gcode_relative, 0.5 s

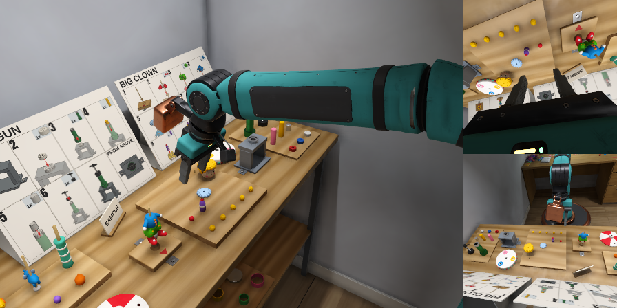R 646 150 150, 31 7 -95, -22 97 0, 53. Camera 50 528 645, 65 -54 -54, -64 -77 -1

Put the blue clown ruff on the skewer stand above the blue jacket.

G91 G1 X44.2 Y-52.4 Z-78.7 A0.0 B0.8 C-2.9 S52.7
